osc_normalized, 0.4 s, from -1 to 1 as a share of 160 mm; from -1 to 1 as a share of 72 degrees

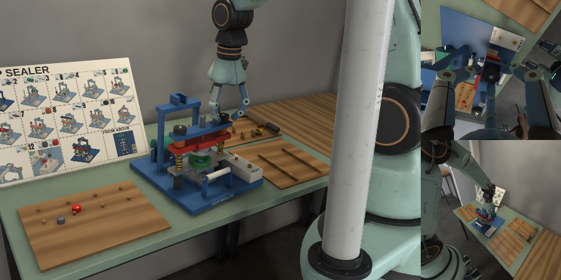R 407 30 196, 0 0 -100, -99 14 0, 42, tips 0 -29 146, 25 14 146, -25 15 146. Base. Camera -325 650 571, 71 -57 -43, -60 -80 7

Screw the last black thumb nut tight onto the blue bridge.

[0.000, 0.000, 0.000, 0.000, 0.000, 0.000, 0.54, 0.000, 0.035, -0.001, -0.026, -0.013, 0.000, 0.025, -0.019, 0.000, 0.000, 0.000, 0.000]
